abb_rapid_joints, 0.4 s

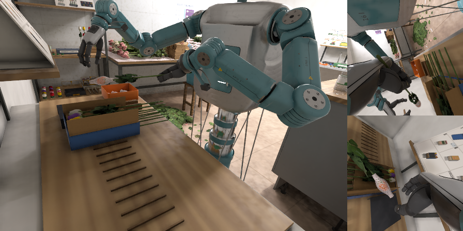R joints 64 27 -30 85 51 -86 -15, 612 -212 1059, 10 -10 -99, 75 66 1, 41, tips 15 19 125, 21 75 125, 4 75 125. L joints 43 37 -43 121 84 -56 -96, 423 14 1036, 63 -57 -53, 67 74 0, 0, tips 12 -44 122, 20 -49 125, 4 -52 124. Torso joints 338. Base. Camera 767 604 1219, -51 -74 -43, -84 54 7
T_ROB_R: MoveAbsJ [63.6,27.5,-29.7,84.5,51.2,-86.3,-14.9], vmax, fine, tool0;
T_ROB_R: g_MoveTo 41.0;
T_ROB_R: Set_thumb [15.1,19.0,124.6];
T_ROB_R: Set_index [21.2,75.0,125.2];
T_ROB_R: Set_middle [4.3,75.1,125.4];
T_ROB_L: MoveAbsJ [43.1,37.1,-43.2,121.4,84.3,-55.8,-96.0], vmax, fine, tool0;
T_ROB_L: g_MoveTo 0.0;
T_ROB_L: Set_thumb [12.1,-44.0,122.3];
T_ROB_L: Set_index [20.5,-48.8,124.8];
T_ROB_L: Set_middle [4.0,-52.0,124.3];
Set_torso [337.8];
Set_base [0.0,0.0,0.0];

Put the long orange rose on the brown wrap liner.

T_ROB_R: g_MoveTo 41.3;
T_ROB_R: Set_thumb [15.3,18.7,124.7];
T_ROB_R: Set_index [21.2,74.6,125.5];
T_ROB_R: Set_middle [4.3,74.6,125.0];
T_ROB_L: MoveAbsJ [45.5,35.7,-43.4,117.8,93.0,-60.4,-104.5], vmax, fine, tool0;
T_ROB_L: Set_thumb [16.0,-49.0,121.7];
T_ROB_L: Set_index [19.9,-42.6,123.0];
T_ROB_L: Set_middle [4.1,-49.7,123.6];
